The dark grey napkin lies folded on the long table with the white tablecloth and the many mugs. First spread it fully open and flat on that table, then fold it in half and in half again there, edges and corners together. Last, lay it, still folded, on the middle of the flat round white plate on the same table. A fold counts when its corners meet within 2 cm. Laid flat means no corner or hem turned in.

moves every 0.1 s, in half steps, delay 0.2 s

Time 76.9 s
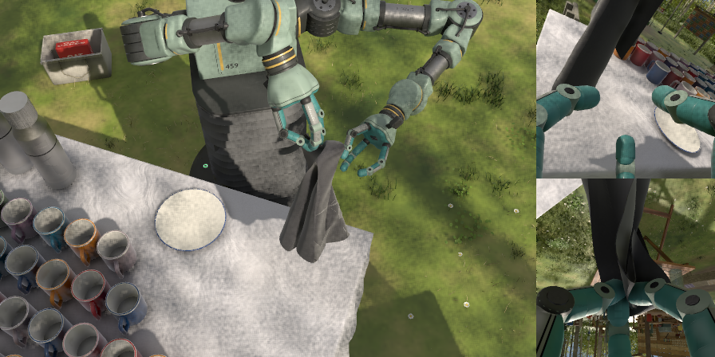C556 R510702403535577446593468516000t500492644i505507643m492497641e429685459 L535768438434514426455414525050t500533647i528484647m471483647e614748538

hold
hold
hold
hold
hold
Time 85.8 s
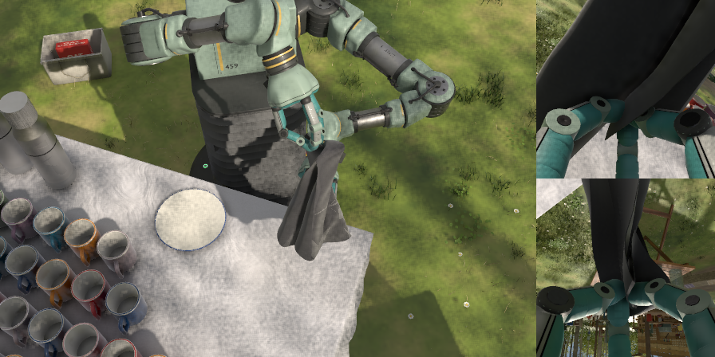C556 R510702403535577446593468516000t500492644i505507643m492497641e429684459 L510769404480510403449414501000t500506644i507497645m494498644e588757482

hold
hold
hold
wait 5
R487500502500498502500 L515484521500516500500
R478502500499496504500 L532472540502532500500
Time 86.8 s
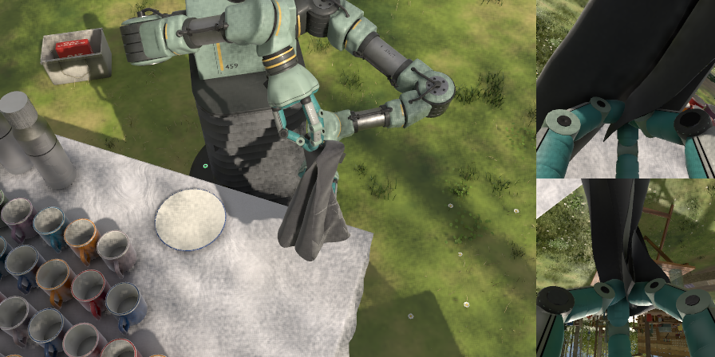C556 R510702403535577446593468516000t500492644i505507643m492497641e429684459 L510769404480510403449414501000t500506644i506497645m494499644e589757482

R470504499499494504500 L547460557504544501500
R467504501499494506500 L550458563504548501500
R468504499501494506500 L550456563504550501500
R464506498501494506500 L548456561504550501500
R466506498501494506500 L549454557504552501500
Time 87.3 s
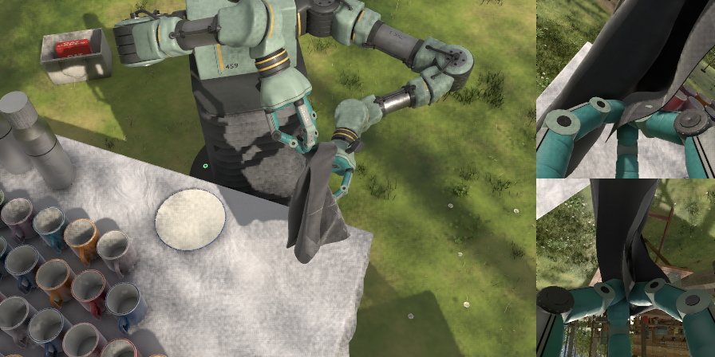C556 R506703403535577447594470518000t500492644i505507643m492497641e426685458 L517763412459512410451414511000t500505643i506497645m494498644e601749496

R465508500499494504500 L548452553506550501500
R467510504499494504500 L542448538505546495500
R468514509499492504500 L538446525504538490500
R468516511499492504500 L534440512505534485500e493400519
R467520515497490504500 L536436504505534481500
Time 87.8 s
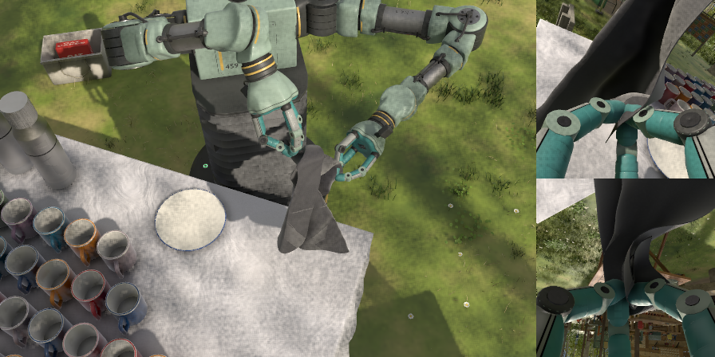C556 R500705402534579448594474522001t500492644i505507643m492497641e420685457 L526755422431515429456413524000t500505643i506496645m494498644e611737517

R467524517498490502500 L536430500506536479500e483424495
R464526518498488502500 L539428499506536477500e482444485
R464526518498488502500 L539428499506536477500e480456474
R464524518497488504500 L539428499506536477500
R464526520497490504500i476482478 L533428496504538476500
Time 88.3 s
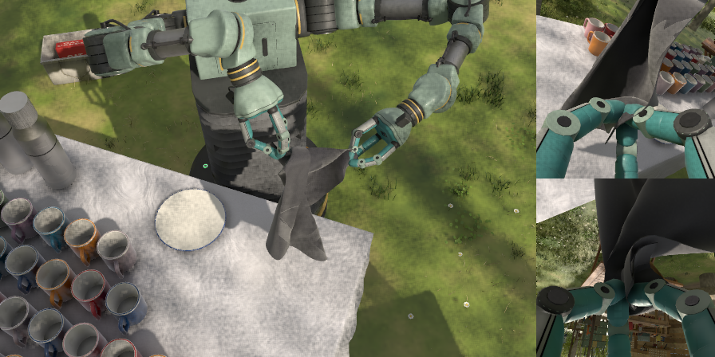C556 R494710405536579450593476529001t500492644i505507643m492497641e410688456 L533742423419527448452419533000t500505643i506496645m494498644e608720519

R466526519499490504500 L529424495504538476500
R470532521498488502500 L516418491504534474500
R476538522494484499500 L499410484503524470500
R480544523492480499500 L482402477502516466500
R483548526490478496500 L468396472500510464500
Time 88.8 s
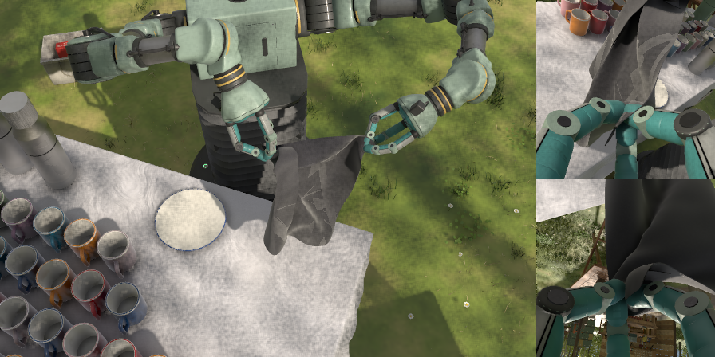C556 R488716408538578451590479537001t500492644i502507642m492496641e401691454 L540728422415542470448426543000t500505643i506496645m494498644e602710511

R485550526489478496500 L463394469500510464500
R489552527489478496500 L459394467498510463500
R489552527489480496500 L459396467498510463500
R490550525490480496500 L461400467498508463500
R490542523490482496500 L464412474499506469500
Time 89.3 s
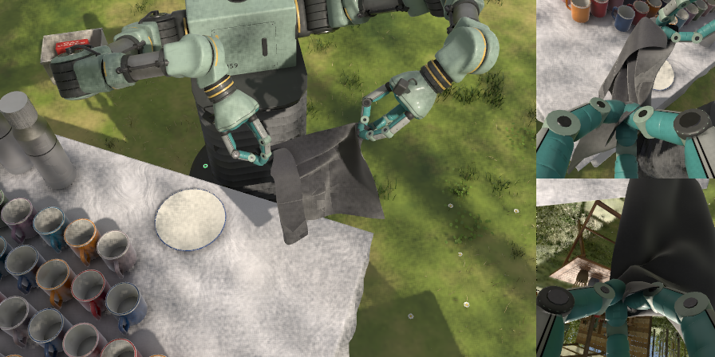C556 R485726413547574452583480552001t500492644i502507642m492496641e391699452 L535709416426563477435441548000t500505643i506496645m494498644e586693499

R493526515t500522485 L474440485499504480500
R496514510 Li471517473
hold
hold
hold
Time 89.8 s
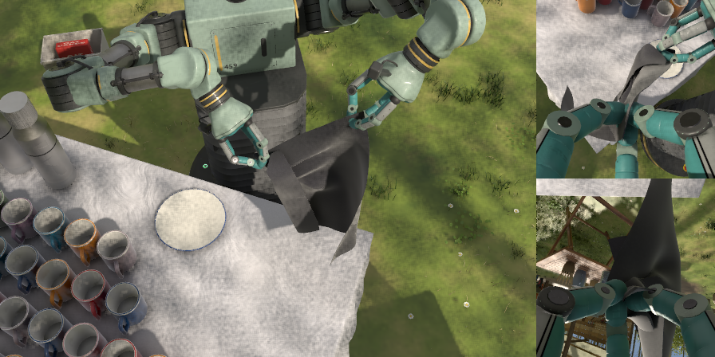C556 R484733416553570453578481560001t500492644i500508642m491496641e385706451 L529696411437575479428453551000t500506644i505496644m494498644e564683487

hold
hold
hold
hold
hold
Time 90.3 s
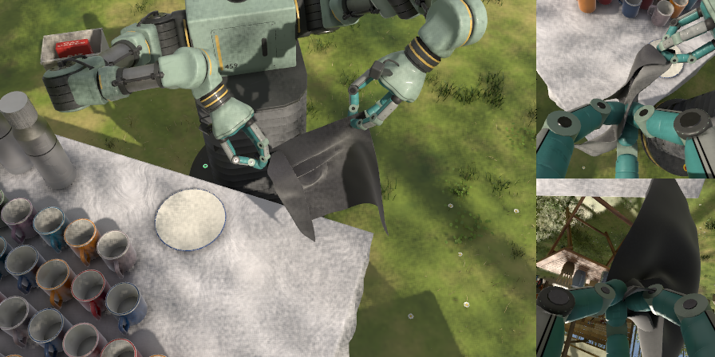C556 R484733416553571453578481560001t500492644i500508642m491496641e385706450 L530696411437575479428453551000t500506644i505496644m494498644e563683487

hold
hold
hold
hold
hold
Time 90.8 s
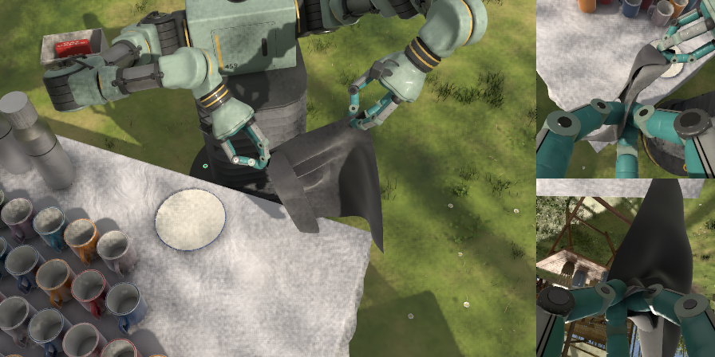C556 R484733416553571453578481560001t500492644i500508642m491496641e385706450 L530696411437574479428453551000t500506644i505496644m494498644e563683487

hold
hold
hold
hold
hold
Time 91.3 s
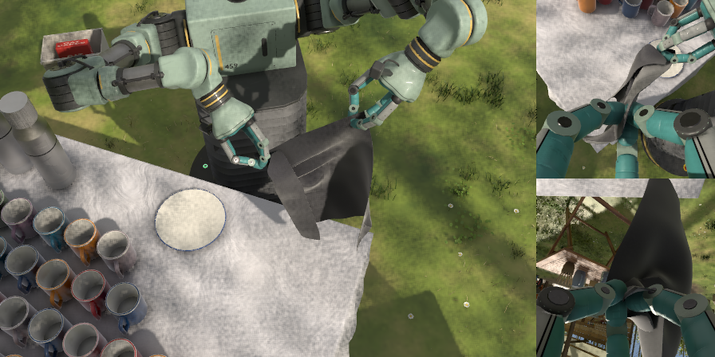C556 R484733416553571453578481560001t500492644i500508642m491496641e385706450 L530696411437574479428453551000t500506644i505496644m494498644e563683487

hold
hold
hold
hold
hold
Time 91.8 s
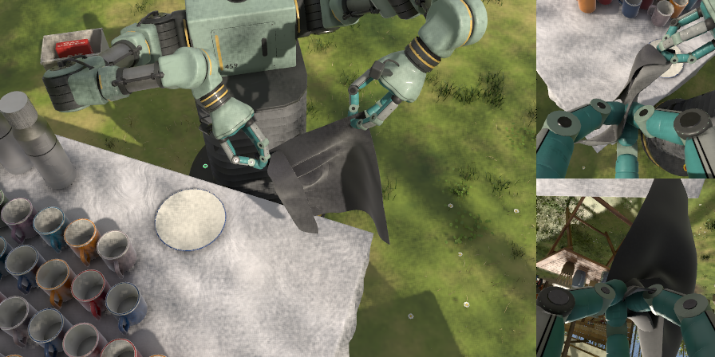C556 R484733416553571453578481560001t500492644i500508642m491496641e385706450 L530696411437574479428453551000t500506644i505496644m494498644e563683487

hold
hold
hold
hold
hold
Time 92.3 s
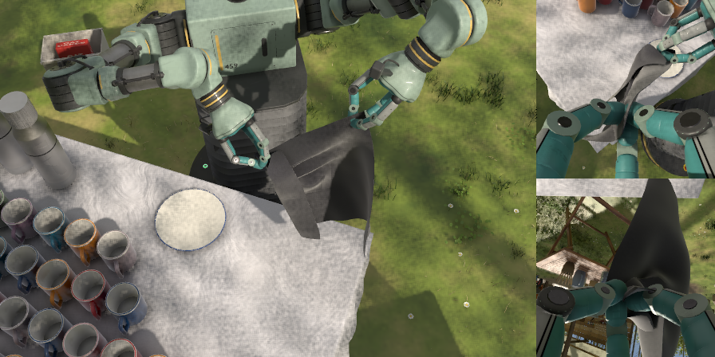C556 R484733416553571453578481560001t500492644i500508642m491496641e385706450 L530696411437574479428453551000t500506644i505496644m494498644e563683487

hold
hold
hold
hold
hold
